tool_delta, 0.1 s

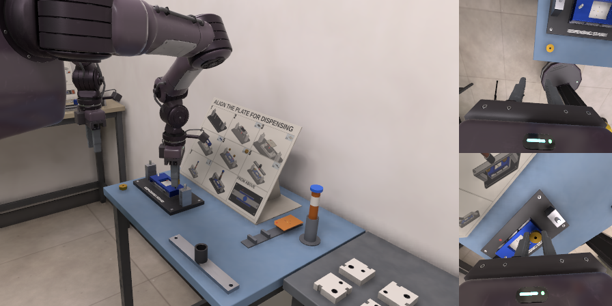R -146 495 1025, 0 100 0, 0 0 -100, 24. L -404 413 1082, 0 100 0, 63 0 -78, 40. Base. Camera 565, 1 36 93, 100 -4 0

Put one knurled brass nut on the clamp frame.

R500499506500500500476 L500500500500500500500 B500500500
